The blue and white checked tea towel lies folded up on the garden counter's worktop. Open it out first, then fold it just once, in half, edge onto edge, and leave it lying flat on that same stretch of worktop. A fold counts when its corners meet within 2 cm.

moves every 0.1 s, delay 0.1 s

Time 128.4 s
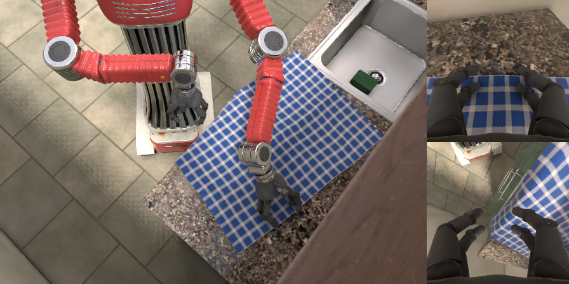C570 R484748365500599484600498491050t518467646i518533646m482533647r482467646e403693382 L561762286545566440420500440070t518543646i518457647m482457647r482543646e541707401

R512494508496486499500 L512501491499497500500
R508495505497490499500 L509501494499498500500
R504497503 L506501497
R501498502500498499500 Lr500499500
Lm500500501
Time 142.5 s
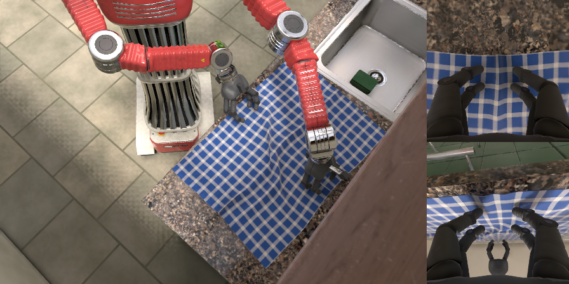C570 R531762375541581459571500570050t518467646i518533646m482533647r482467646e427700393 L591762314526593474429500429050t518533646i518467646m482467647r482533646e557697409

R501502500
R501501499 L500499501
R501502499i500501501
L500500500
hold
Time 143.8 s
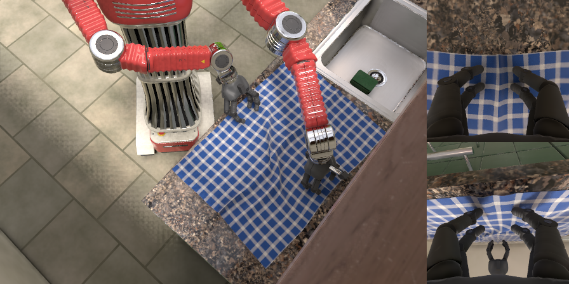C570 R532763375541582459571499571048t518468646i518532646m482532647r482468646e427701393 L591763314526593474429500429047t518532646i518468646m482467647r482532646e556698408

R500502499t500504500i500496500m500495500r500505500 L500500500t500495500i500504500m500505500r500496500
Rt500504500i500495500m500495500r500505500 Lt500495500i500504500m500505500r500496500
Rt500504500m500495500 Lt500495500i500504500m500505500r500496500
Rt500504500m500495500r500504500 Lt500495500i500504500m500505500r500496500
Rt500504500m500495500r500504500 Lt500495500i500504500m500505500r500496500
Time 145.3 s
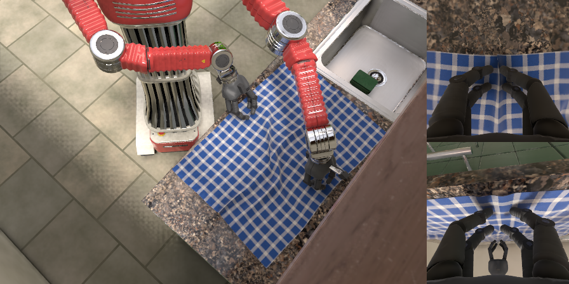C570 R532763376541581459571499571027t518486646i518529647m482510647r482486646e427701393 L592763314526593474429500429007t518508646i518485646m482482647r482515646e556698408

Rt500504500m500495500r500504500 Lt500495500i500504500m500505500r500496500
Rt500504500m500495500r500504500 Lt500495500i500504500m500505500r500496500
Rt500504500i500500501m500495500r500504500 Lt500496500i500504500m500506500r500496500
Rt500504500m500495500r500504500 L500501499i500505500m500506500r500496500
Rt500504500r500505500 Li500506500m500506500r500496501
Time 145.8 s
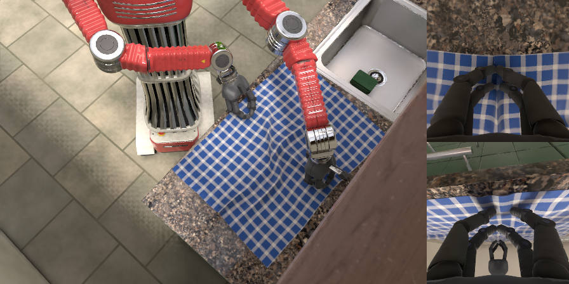C570 R532763375541581459571499571022t518492646i518529646m482504647r482490647e427701393 L592763314526593474429500429000t518502647i518489647m482487647r482509646e556698408

R500503498t500504500m500496499r500506500 Li500506499m500506499r500496500
Rt500504500i500500499r500507499 Li500508499m500506500r500495500
R499502498t500504500i500501500r500508499 Li500508499m500507500r500494500
Ri500499500r500506498 Li500508499r500496500
R500502499t501507496i500485497m500482491r500517491 Lt500494498i500508497m500506498r500494498
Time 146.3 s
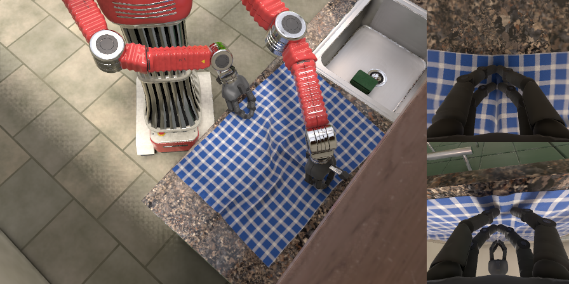C570 R532763375541581459571499571017t518497646i518530646m482505648r482492648e427701393 L592763314526593474429500429000t518504648i518491649m482490648r482507648e556697408

Rt501516490i500470491m500469481r500530482 Lt500486493i500519490m500518491r500482491
Rt500521486i500462484m500461472r500537474 L500502500t500478487i500530481m500530482r500471482
R500501499t500515490i500473488 Lt500472482i500538473m500538475r500463474
Rr500537474 Lr500463475
R501501499m500463473
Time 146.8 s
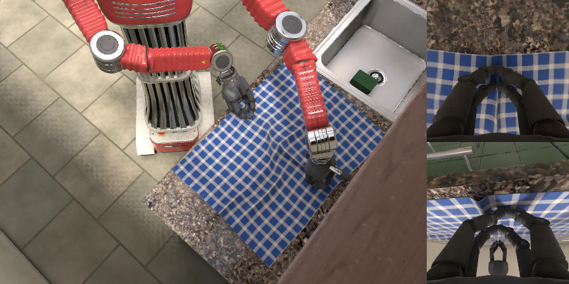C570 R532763375541581459571500570000t518506641i518516643m482503648r482494647e427701393 L591763314526593474429500429000t518502647i518493648m482491648r482506647e556697408

hold
L500501501
hold
hold
hold
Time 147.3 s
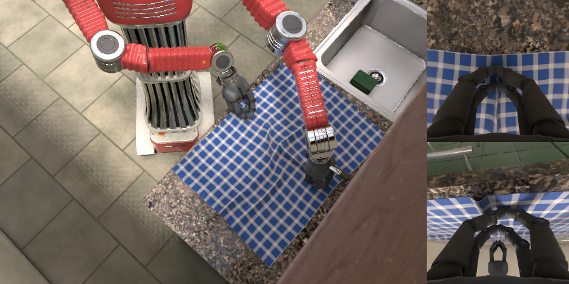C570 R532763375541582459571500571000t519506642i518516643m482504648r482494647e427701393 L591763314526593474429500429000t518502647i518493648m482491648r482506647e556697408

R501502499
hold
R500501500r500537475
Ri500477490
R500502499 L501501501
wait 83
R500497500t500511492i500478490m500465475r500535476
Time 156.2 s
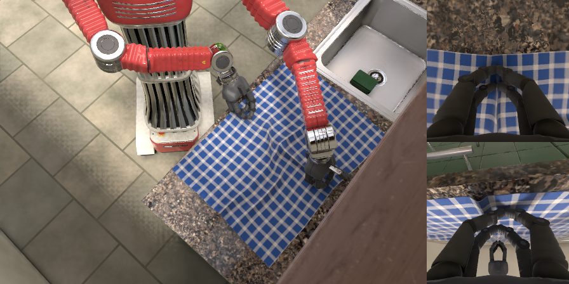C570 R532763375541582459571500571000t519506642i518516643m482504648r482494647e427702393 L591763314526593474429500429000t518502647i518493648m482491648r482506647e556697408

R500492500500499501500t500494501i500492498m500485489r500515490
R501488499501495502500t500469506i500514503m500519499r500482500
R501488499503490504500t500457506i500528504m500537500r500465500
R500492499504487505500t500464504m500534501
R499496500504486506500t500476500i500519501m500528500r500474500
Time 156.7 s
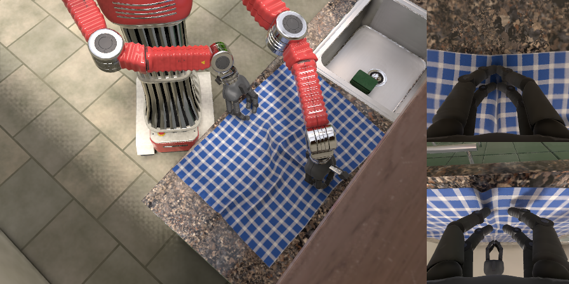C570 R532760375541585467562501578053t519467648i518536647m482531648r482468648e427699392 L591763314526593474429500429000t518502647i518493648m482491648r482506647e556697408

R499498500504486506500t500489499
R500498500504486505500t500494499r500494499
R500499500503491503500
hold
R500499501
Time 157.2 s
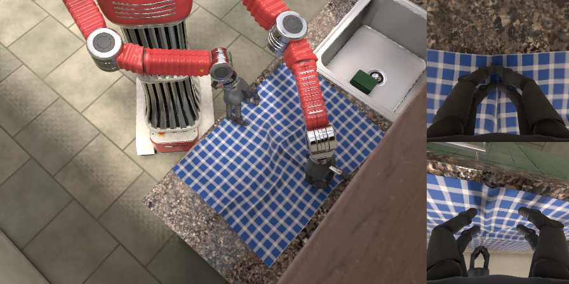C570 R532760375540589479547500588072t519456647i518544647m482544647r482456647e427698392 L591763314526593474429500429000t518502647i518493648m482491648r482506647e556697408

hold
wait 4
R501501500
hold
hold
hold
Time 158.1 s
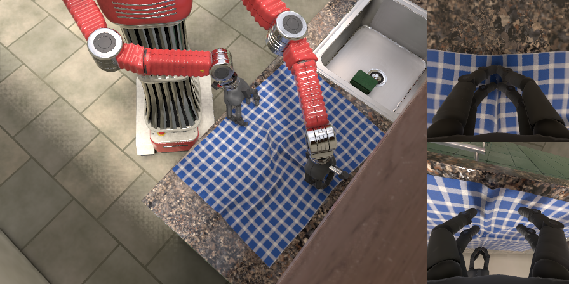C570 R532760375540589478547500588072t519456647i518544647m482544647r482456647e427698393 L591763314526593474429500429000t518502647i518493648m482491648r482506647e556697408

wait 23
R500501501498499498500
R500503501497499496500
R499504501497500495500
R500502502498500496500
hold
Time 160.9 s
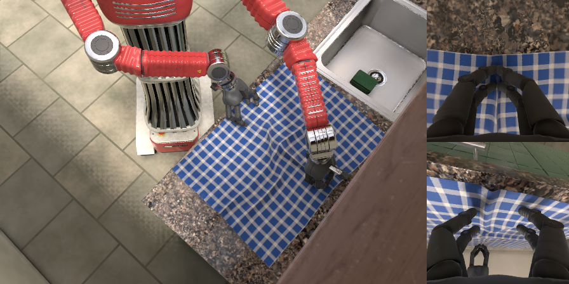C570 R532762375545586475547501588072t519456647i518544647m482544647r482456647e424700391 L591763314526593474429500429000t518502647i518493648m482491648r482506647e556697408

R500500501500500499500
hold
hold
R501498501
R501500501
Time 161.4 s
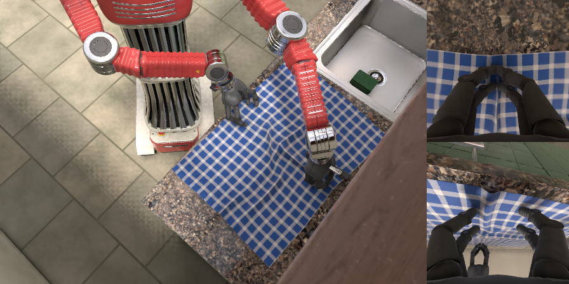C570 R532762375546585475547500588072t519456647i518544647m482544647r482456647e424700391 L591763314526593474429500429000t518502647i518493648m482491648r482506647e556697408

R502503500
R502505500
R502504500
R501503499
R501503499
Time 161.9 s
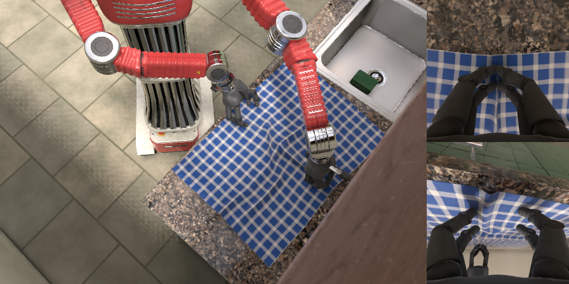C570 R533763375546585476547500588071t519456647i518543646m482544647r482456647e424701392 L591763314526593474429500429000t518502647i518493648m482491648r482506647e556697408

hold
hold
Ri500501501
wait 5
Rt500503500i500498501m500498500r500503500
Rt500506500i500494501m500494500r500506500
Rt500509500i500490501m500491500r500509500
Rt500512500i500488500m500489500r500511500
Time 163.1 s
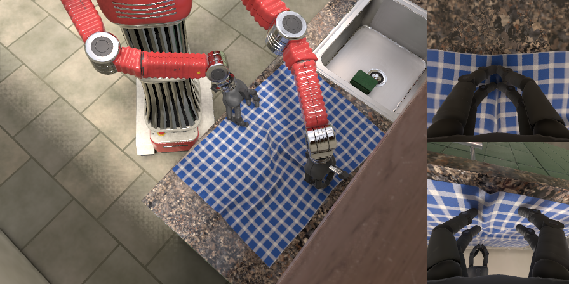C570 R533763375546585476546499589066t518460647i518542646m482539647r482461647e425701392 L591763314526593474429500429000t518502647i518493648m482491648r482506647e556697408

Rt500512500i500488500m500488500r500512500
Rt500512500i500488500m500488500r500512500
Rt500512500i500488500m500488500r500511500
Rt500506500i500488500m500495500r500505500
Rt500506500i500488500m500495500r500505500
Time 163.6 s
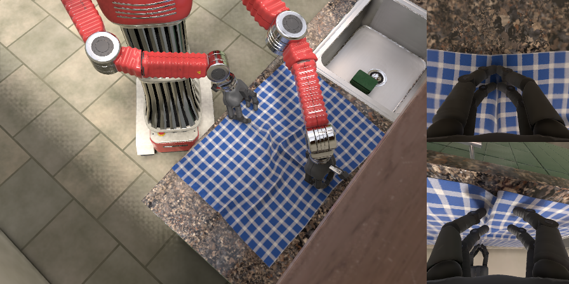C570 R533763375546585476547499588041t518475647i518532647m482523647r482477647e425701392 L591763314526593474429500429000t518502647i518493648m482491648r482506647e556697408

Rt500504499i500495499m500494498r500505499
Rt500514495i500482495m500480493r500519493
Rt500522491i500469488m500469486r500530486
Rt500520492i500470489r500526488
Rt500510497i500485495m500487495r500513496
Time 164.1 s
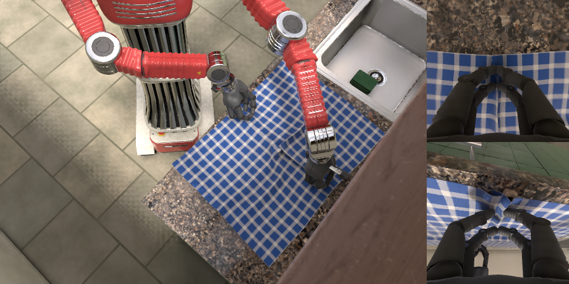C570 R533764374546585476547500588001t518493641i518510640m482505641r482494640e425702392 L591763314526593474429500429000t518502647i518493648m482491648r482506647e556697408

R500499500500500500500t500500502i500500502m500496500r500504500
Rt500497503i500504503m500500502r500500502
R500500500i500505504
Rt500497503i500506503m500501502r500498502
Rt500496503i500505503m500501502
Ri500506502
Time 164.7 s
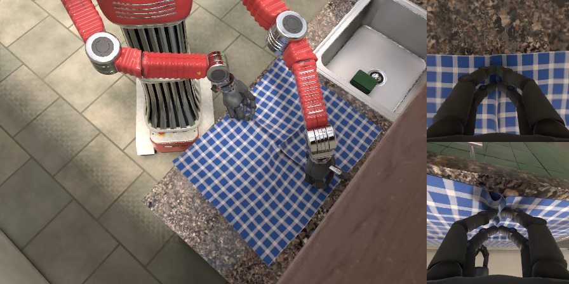C570 R533763374546585476547500588005t518492644i518513644m482507644r482492644e425701392 L591763314526593474429500429000t518502647i518493648m482491648r482506647e556697408

Rm500501501r500499501
Ri500505502
Rm500501501r500499501
Ri500505502m500502501r500499501
Rr500499501
hold
Rt501497502
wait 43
R500497500
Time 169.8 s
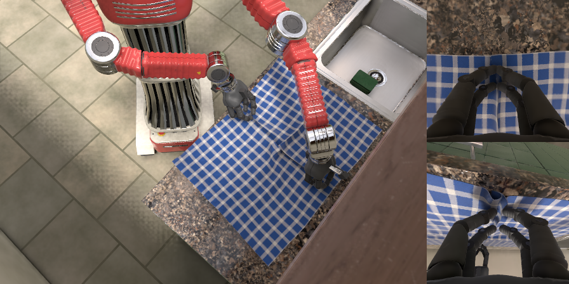C570 R533763374546585476547500588009t518492645i518516645m482510646r482489646e425701392 L591763314526593474429500429000t518502647i518493648m482491648r482506647e556697408

R500493500t500492502i500506502m500505501r500495501
R500491499t500487501i500507501m500512500r500488500
R499491499t500485500i500507500m500516500r500485500
R497494499t500489500i500506500m500513500r500488500
R496497499
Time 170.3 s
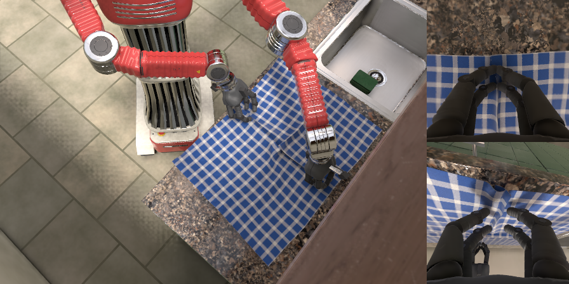C570 R532760374546585476547500588034t518475646i518525646m482523646r482476646e424700391 L591763314526593474429500429000t518502647i518493648m482491648r482506647e556697408

R497499499
hold
Rr500499500
hold
R500499501
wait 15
R500501500
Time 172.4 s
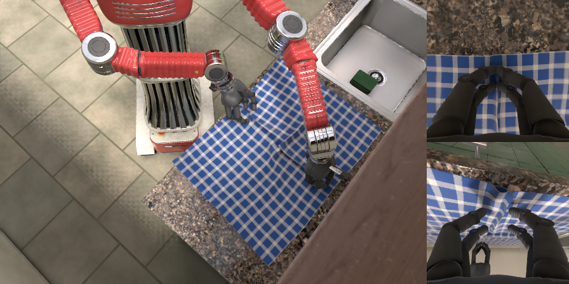C570 R531760373546585476547500588038t518473647i518527646m482526647r482473647e423700390 L591763314526593474429500429000t518502647i518493648m482491648r482506647e556697408

R501504500
R502507500
R502507500
R501506499
R501504499
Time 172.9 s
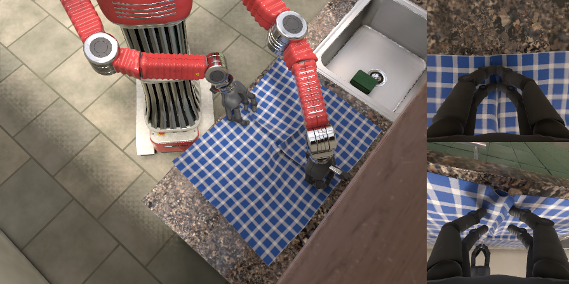C570 R532763373546585476547500588038t518474646i518527646m482526647r482473647e424701391 L591763314526593474429500429000t518502647i518493648m482491648r482506647e556697408

hold
hold
Ri500500501
Rt500499501
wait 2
Rt500501500i500499501m500498500r500502500
R501503500t500504500i500496501m500495500r500505500
Rt500505500
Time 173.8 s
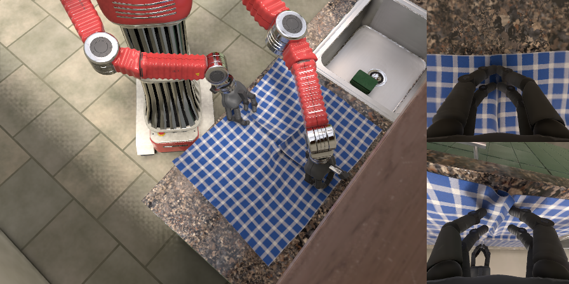C570 R532763373546586476547500588037t518474647i518527646m482526647r482474647e424701391 L591763314526593474429500429000t518502647i518493648m482491648r482506647e556697408

Ri500495500m500495500r500505500
Rt500505500i500495500m500495500r500505500
Rt500505500i500495500m500495500r500505500
Rt500505500m500495500r500505500
Rt500505500i500495500m500495500r500505500
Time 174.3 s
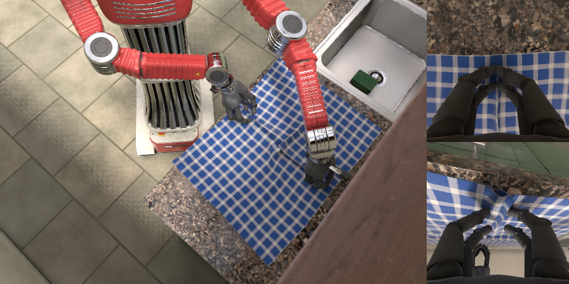C570 R532763373546585476547499588028t518480647i518524647m482518647r482481647e424701391 L591763314526593474429500429000t518502647i518493648m482491648r482506647e556697408

Rt500505500i500495500m500495500r500505500
Rt501505500i500495500m500495500r500505500
Rt501506500i500495500m500495500r500505500
Rt501506500i500495500m500495500r500505500
R500504499500500500500t500506500i500495500m500495500r500505500
